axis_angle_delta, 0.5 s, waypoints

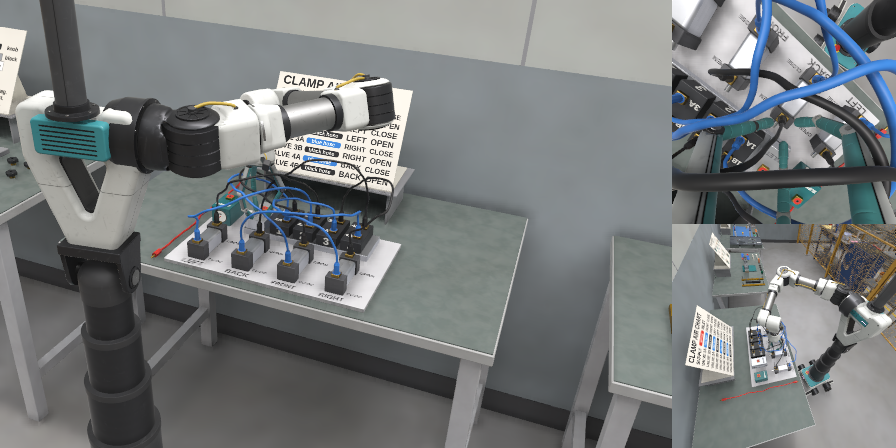R 475 -190 970, 0 1 -100, 0 100 1, 37, tips 0 -25 199, 21 12 199, -22 12 199. Base. Camera -1025 -635 1803, 86 14 -48, 18 -98 5

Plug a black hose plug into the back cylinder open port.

position: 0.4 0.8 6.1; rotation: -0.53 -0.51 0.67 0.2; gripper: 3.7; thumb: 0.0 -0.1 0.0; index: 0.1 0.1 0.0; middle: 0.1 0.2 0.1
base: 0.0 0.0 0.0
